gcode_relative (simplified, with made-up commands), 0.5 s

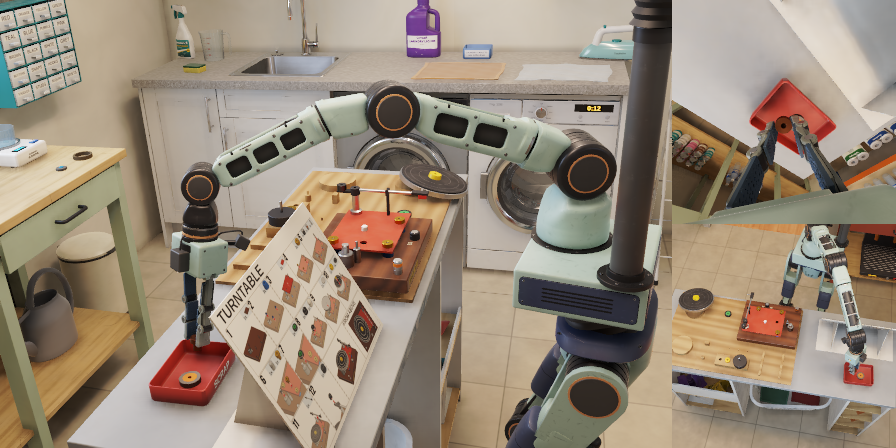R 620 410 84, 6 19 -98, -94 35 1, 26. Base. Camera -154 1291 803, 43 -80 -42, -89 -45 -6

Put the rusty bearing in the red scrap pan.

G91 G1 X-2.2 Y1.4 Z-23.4 A0.0 B0.0 C0.0 S15.2
